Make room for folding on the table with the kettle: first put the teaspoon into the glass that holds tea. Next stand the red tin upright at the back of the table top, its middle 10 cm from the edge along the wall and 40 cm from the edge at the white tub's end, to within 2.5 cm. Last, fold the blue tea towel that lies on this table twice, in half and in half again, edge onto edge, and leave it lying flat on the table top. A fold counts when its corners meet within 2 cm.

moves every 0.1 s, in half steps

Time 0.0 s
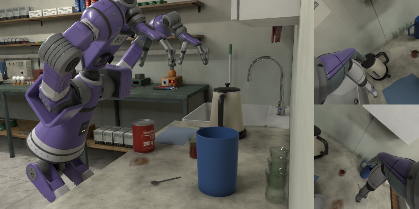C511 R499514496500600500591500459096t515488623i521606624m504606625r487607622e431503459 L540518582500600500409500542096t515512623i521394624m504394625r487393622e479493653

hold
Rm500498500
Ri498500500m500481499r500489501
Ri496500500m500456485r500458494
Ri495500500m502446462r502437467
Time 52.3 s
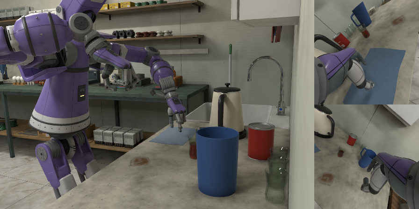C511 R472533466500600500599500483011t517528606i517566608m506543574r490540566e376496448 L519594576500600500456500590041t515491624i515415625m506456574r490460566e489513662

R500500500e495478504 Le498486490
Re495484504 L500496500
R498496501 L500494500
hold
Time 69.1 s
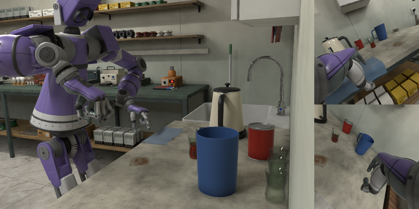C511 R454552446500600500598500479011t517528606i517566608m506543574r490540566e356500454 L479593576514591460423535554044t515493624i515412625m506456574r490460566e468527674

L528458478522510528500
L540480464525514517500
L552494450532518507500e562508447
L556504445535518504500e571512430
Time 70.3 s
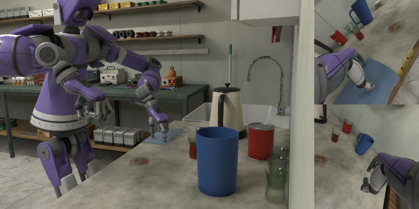C511 R454552446500600500598500479011t517528606i517566608m506543574r490540566e356500454 L498600559500600500435500576044t515493624i515412625m506456574r490460566e490528649

hold
hold
hold
L500502500
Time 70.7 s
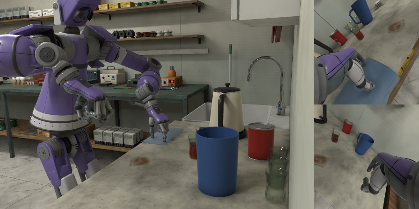C511 R454552446500600500598500479011t517528606i517566608m506543574r490540566e356500454 L498600559500600500435500576044t515493624i515412625m506456574r490460566e490528649

L500502496i500501500
L500504480500502500500
L498504463500504500500
L494504450500506500500
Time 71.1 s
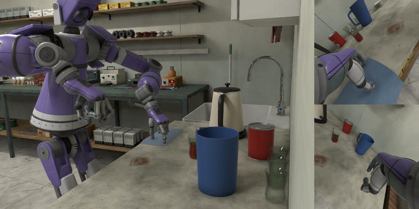C511 R454552447500600500598500479011t517528606i517566608m506543574r490540566e356500454 L498600555500600500436500577044t515494624i515413625m506456574r490460566e491530646

L491504442501506502500
L487502442503504501500i501499501
L483502440
L477502440500502500500
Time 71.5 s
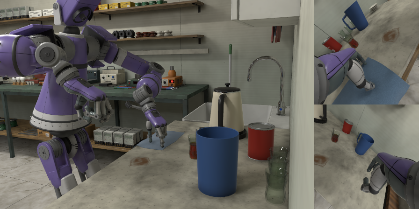C511 R454552447500600500598500479011t517528606i517566608m506543574r490540566e356500454 L495600543500600501439500579044t515494624i515412626m506456574r490460566e494534635

L472504440
L473504442t500496500i500502500
L473504442t500491500i500508500m500500498r500499498
L475502446t501485499i501514499m500500497r500500497
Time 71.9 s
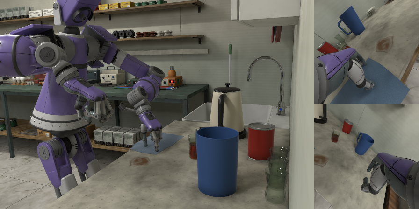C511 R454552447500600500598500479011t517528606i517566608m506543574r490540566e356500454 L489600530501600500439500579036t515488624i515417626m506456573r490460565e494539623

L478504457m500500497r500500497
L486504475t500491499i501508499m500500497r500500497
Lt499511501i499490501m500500503r500500503
Lt499516501i499483500
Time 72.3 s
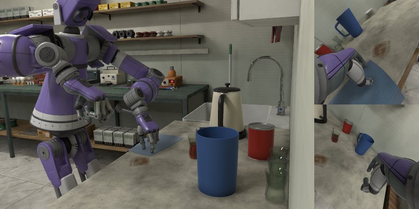C511 R454552447500600500598500479011t517528606i517566608m506543574r490540566e356500454 L487600525500600500439500579030t515484624i515422625m506457572r490460564e493541617

Li500481500r500500503
Li500487499
hold
Lt500503500
